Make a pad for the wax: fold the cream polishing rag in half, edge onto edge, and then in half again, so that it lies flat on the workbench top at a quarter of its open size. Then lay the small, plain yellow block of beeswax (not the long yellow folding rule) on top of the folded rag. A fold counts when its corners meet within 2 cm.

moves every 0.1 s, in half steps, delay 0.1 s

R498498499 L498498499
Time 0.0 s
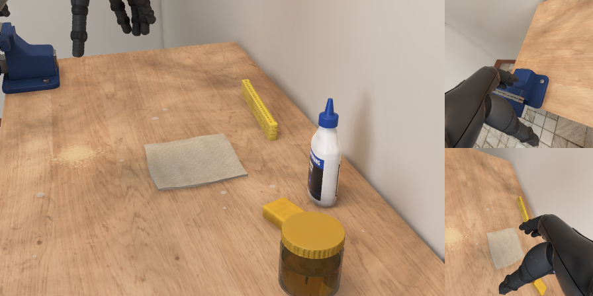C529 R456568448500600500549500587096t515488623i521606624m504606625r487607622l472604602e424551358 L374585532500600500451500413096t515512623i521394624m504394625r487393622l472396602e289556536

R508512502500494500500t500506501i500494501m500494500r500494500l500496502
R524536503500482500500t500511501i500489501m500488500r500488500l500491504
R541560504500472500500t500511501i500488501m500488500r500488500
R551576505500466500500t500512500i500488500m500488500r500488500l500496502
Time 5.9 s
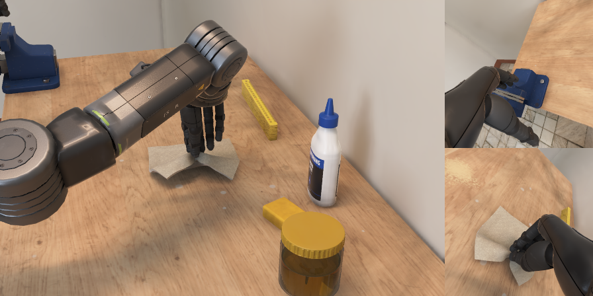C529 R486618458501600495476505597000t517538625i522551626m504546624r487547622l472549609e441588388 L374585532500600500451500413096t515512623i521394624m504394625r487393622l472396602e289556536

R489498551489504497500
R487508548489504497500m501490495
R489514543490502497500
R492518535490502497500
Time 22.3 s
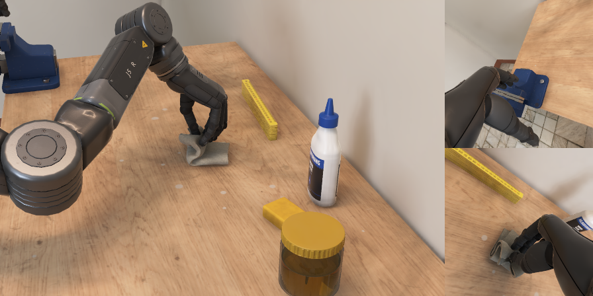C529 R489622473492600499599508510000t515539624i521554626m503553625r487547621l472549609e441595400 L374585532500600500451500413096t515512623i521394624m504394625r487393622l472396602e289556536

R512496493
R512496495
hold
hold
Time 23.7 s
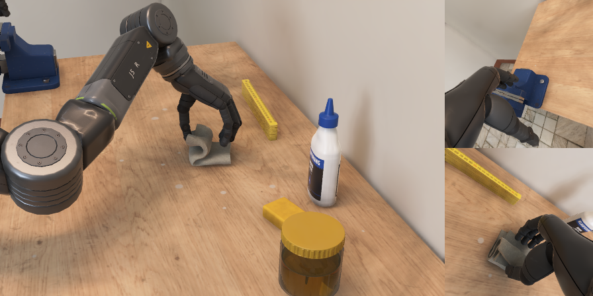C529 R491622473492600499599508510048t515515624i521578625m504578626r488577622l472578610e441595400 L374585532500600500451500413096t515512623i521394624m504394625r487393622l472396602e289556536

hold
R501496498
R506494500501500496500
R518494501502500492500
R535496502501500490500
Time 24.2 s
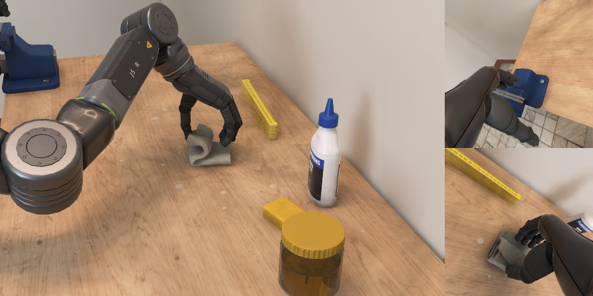C529 R492622473492600499599508510047t515516625i521577625m504577626r488578622l472580609e441595400 L374585532500600500451500413096t515512623i521394624m504394625r487393622l472396602e289556536

R545490503501500490500
R547478504501500490500
R538464505
R527456502
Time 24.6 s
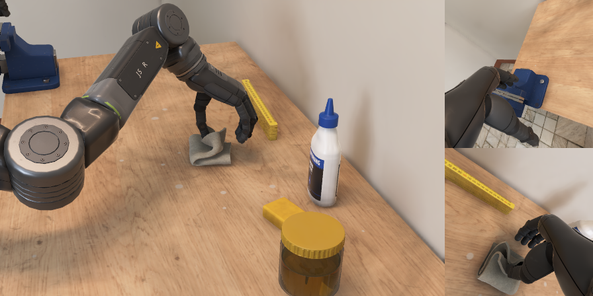C529 R500621473498600500599502510047t515516625i521577625m504577626r488578622l472580609e442595403 L375585532500600500451500413096t515512623i521394624m504394625r487393622l472396602e289556536

R512460502
hold
R498490499
hold
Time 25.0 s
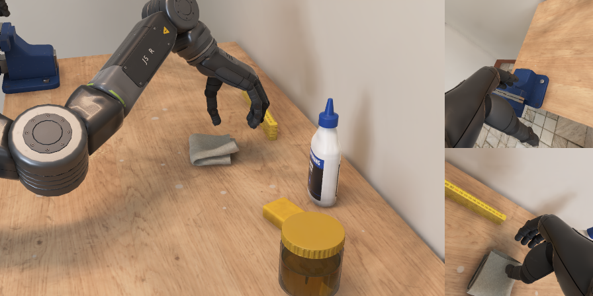C529 R504614474500600500600500510047t515516625i521577625m504577626r488578622l472580609e442593407 L374585532500600500451500413096t515512623i521394624m504394625r487393622l472396602e289556536

hold
hold
hold
R498494466500494500500t500497500i500504500m500504500r500504500l500503500
R497492432500486500500t500492500i500508500m500508500r500508500l501505501
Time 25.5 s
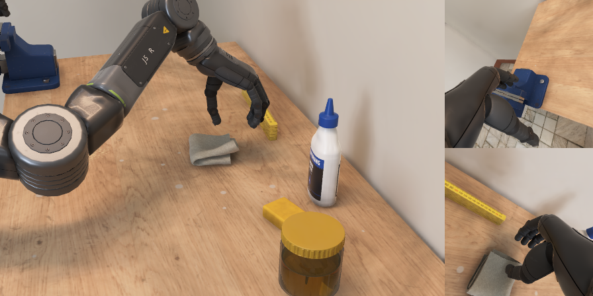C529 R504614473500600500599500511048t515515625i521578625m504578626r488579622l472581609e442593405 L374585533500600500451500413096t515512623i521394624m504394625r487393622l472396602e289556536

R498490401501480498500e493470383
R497490391500476500500l501503500
R499490385500474500500l500502499
R501490387500474500500
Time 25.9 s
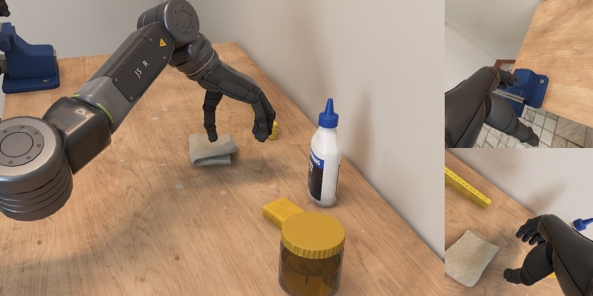C529 R504613453500600500597500525062t515508625i521585625m504585626r488585622l473586610e440585381 L374585532500600500451500413096t515512623i521394624m504394625r487393622l472396602e289556536

R509492388500474500500
R516496390501474502500l500501500
R530500394501476502500
R539504399502476501500
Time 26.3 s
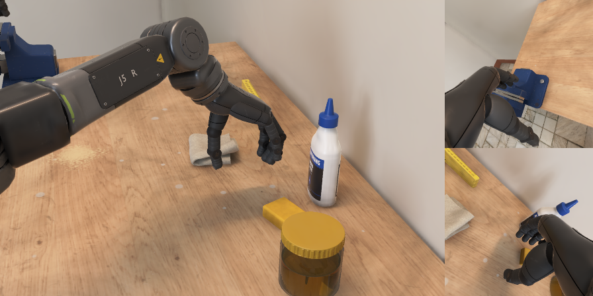C529 R507613434500600500592500540062t515508625i521585625m504585626r488585622l473588609e434569366 L374585532500600500451500413096t515512623i521394624m504394625r487393622l472396602e289556536

R546510416501478498500
R551514434501480498500
R552518459500484500500
R547518477500486500500
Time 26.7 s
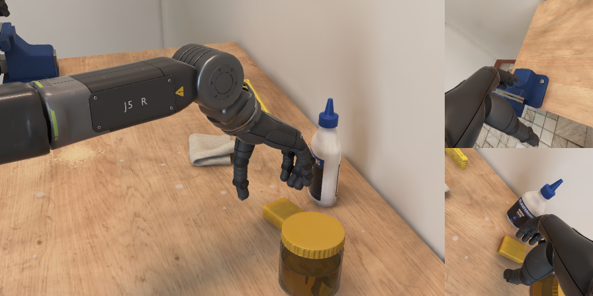C529 R518616418500600500584500554062t515508625i521585625m504585626r488585622l473588609e431566363 L374585532500600500451500413096t515512623i521394624m504394625r487393622l472396602e289556536

R528512492
hold
hold
hold
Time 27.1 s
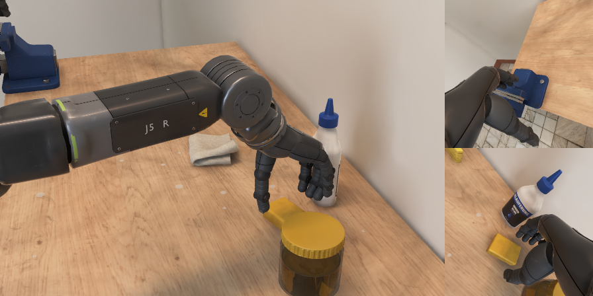C529 R521618417500600500582500557062t515508625i521585625m504585626r488585622l473588609e433569366 L374585532500600500451500413096t515512623i521394624m504394625r487393622l472396602e289556536

hold
R505512506500498500500
R511526512500496500500
R513536512
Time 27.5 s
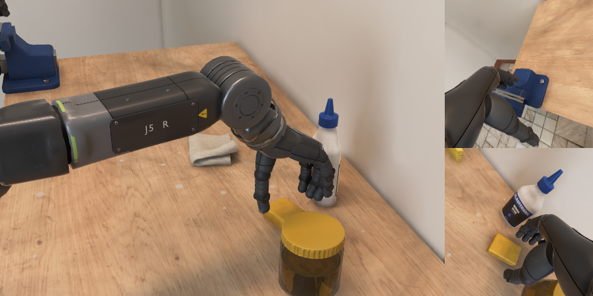C529 R522620418500600500582500558062t515508625i521585625m504585626r488585622l473588609e434572367 L374585532500600500451500413096t515512623i521394624m504394625r487393622l472396602e289556536

R508536507
R501534502
R498528501
R496516499
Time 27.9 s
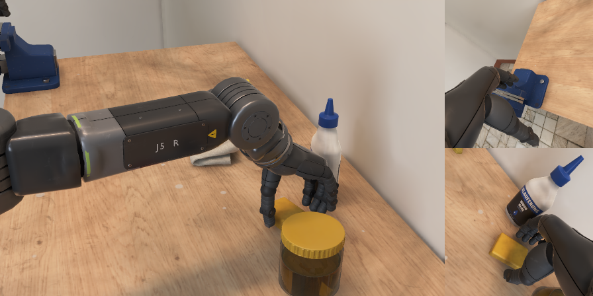C529 R524627419500600500581500558062t515508625i521585625m504585626r488585622l473588609e435574369 L374585532500600500451500413096t515512623i521394624m504394625r487393622l472396602e289556536

R498504499
hold
hold
Rt500505500i500494500m500494500r500495500l500494500
Rt500510500i500489500m500489500r500489500l500489500
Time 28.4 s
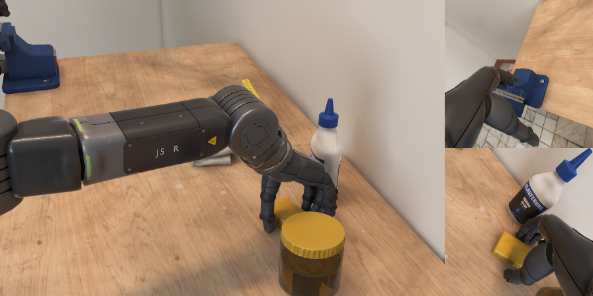C529 R524628419500600500581500558062t515508625i521585625m504585626r488585622l473588609e435575369 L374585532500600500451500413096t515512623i521394624m504394625r487393622l472396602e289556536

Rt500511500i500488500m500488500r500488500l500489500
Rt500510500i500488500m500488500r500488500l500489500
Ri500498500m500494500r500495500l500495500
Rt500507499i500498499m500499499r500499500l500497500
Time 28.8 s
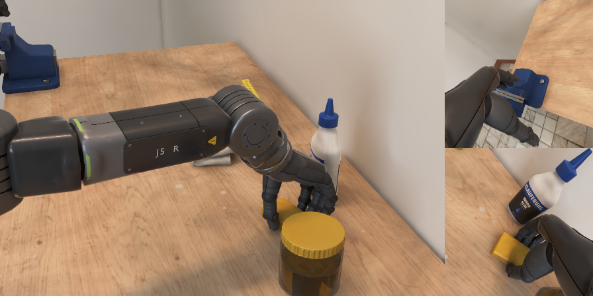C529 R524628419500600500581500558042t515516625i521573626m504573626r488573622l473574609e435575369 L374585532500600500451500413096t515512623i521394624m504394625r487393622l472396602e289556536

Rt501517496i500494498m500499498r500498499l500499500
Rt501524494i499489498m500496498r500497499
R496488499t501522495m500494498
R494472500t500523495i500486497m500491498l500497500
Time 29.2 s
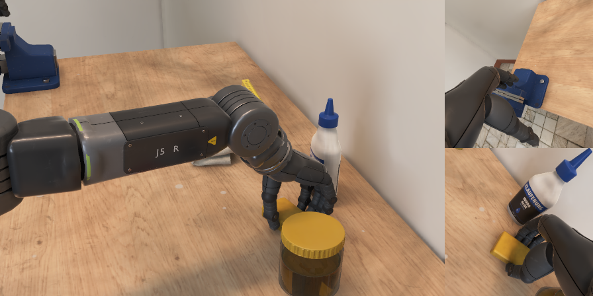C529 R524628419500600500581500558040t516519624i521574625m504573625r488572622l473571609e435574369 L374585532500600500451500413096t515512623i521394624m504394625r487393622l472396602e289556536

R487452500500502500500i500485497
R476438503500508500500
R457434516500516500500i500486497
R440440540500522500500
